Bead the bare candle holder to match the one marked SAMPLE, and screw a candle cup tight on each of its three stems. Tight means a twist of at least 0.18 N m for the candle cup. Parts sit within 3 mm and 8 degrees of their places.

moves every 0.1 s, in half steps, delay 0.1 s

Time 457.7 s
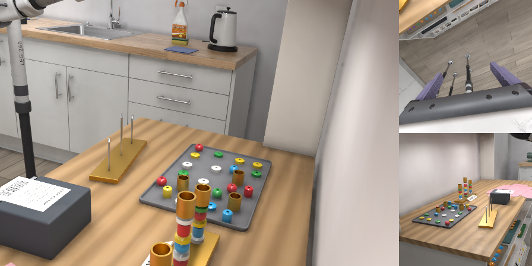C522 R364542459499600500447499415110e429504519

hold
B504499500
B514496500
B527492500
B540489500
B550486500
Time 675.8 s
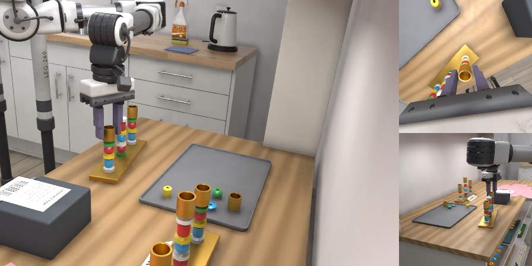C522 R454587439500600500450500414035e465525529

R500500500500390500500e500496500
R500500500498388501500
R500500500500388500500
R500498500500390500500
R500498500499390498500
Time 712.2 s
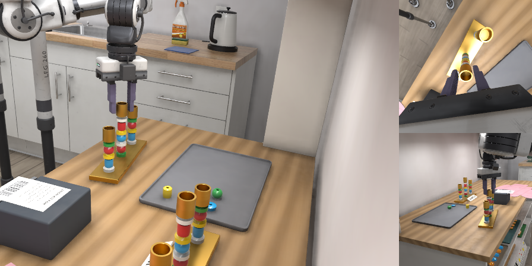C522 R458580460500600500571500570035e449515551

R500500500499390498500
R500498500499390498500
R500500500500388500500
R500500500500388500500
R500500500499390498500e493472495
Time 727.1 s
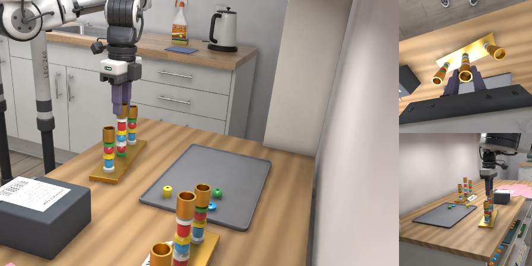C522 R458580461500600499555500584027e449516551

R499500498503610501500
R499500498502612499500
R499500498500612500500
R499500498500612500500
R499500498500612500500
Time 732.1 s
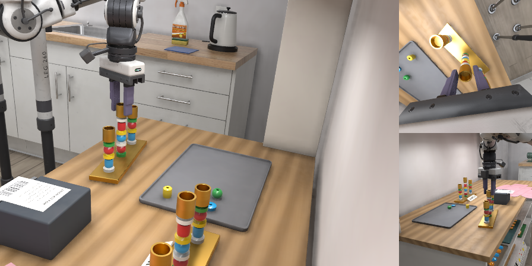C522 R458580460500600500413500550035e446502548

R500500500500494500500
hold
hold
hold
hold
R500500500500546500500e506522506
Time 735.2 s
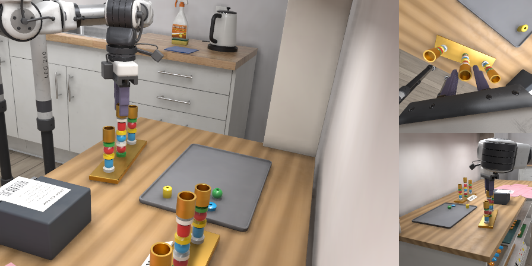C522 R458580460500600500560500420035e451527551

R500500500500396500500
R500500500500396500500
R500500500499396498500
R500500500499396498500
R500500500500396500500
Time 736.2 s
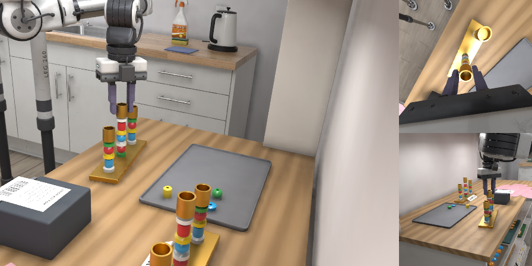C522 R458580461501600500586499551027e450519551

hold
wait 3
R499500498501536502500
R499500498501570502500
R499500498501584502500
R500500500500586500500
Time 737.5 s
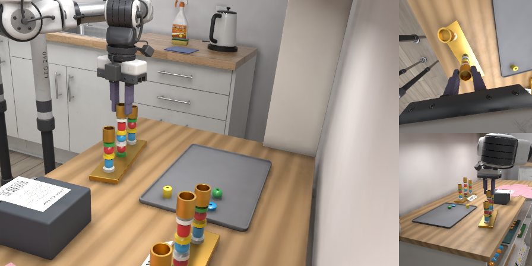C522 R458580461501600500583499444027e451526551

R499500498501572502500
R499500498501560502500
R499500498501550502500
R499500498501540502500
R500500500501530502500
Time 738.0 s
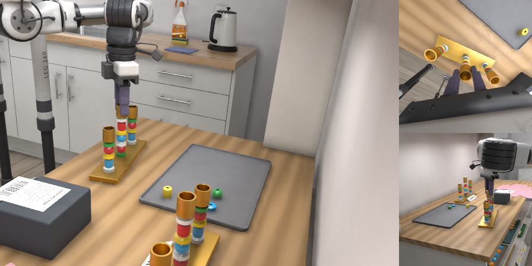C522 R458580460501600500540500408027e452528551

R500500500501518502500
hold
hold
R499500498500502500515
R499500498500502500510
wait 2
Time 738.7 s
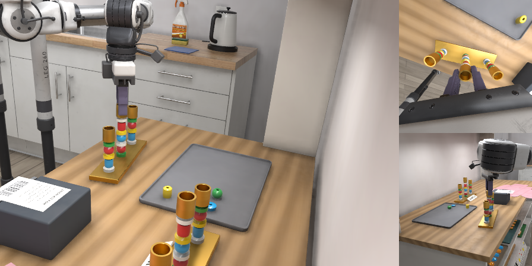C522 R458580460501600500530500405027e452528551

R500500500
hold
R501498502
R500484500
R498468501500500500523
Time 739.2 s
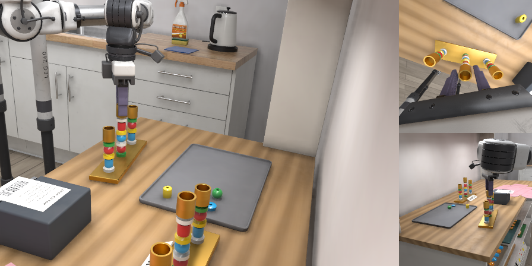C522 R458580460501600500530500405037e452528551

R485456506
R468450516
R440460528
R417476537
R432490531
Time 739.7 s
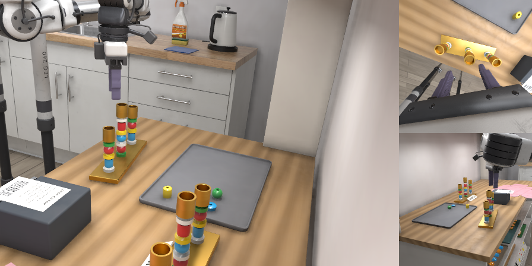C522 R448569465501600500530500405060e446522556

R469496515
hold
hold
hold
hold
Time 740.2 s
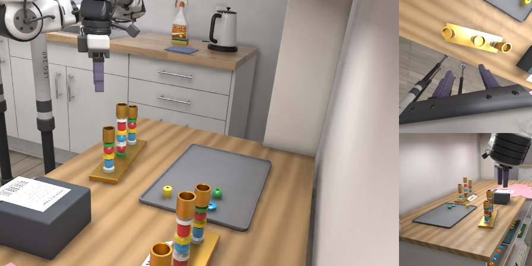C522 R442568468501600500530500405060e445522557

hold
hold
hold
hold
hold
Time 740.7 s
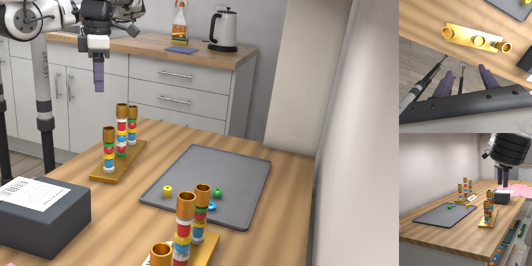C522 R442568468501600500530500405060e445522557

hold
hold
hold
hold
hold
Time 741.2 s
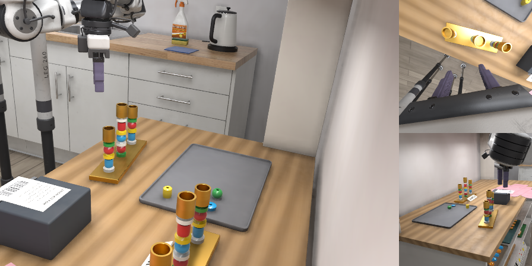C522 R442568468501600500530500405060e445522557

done
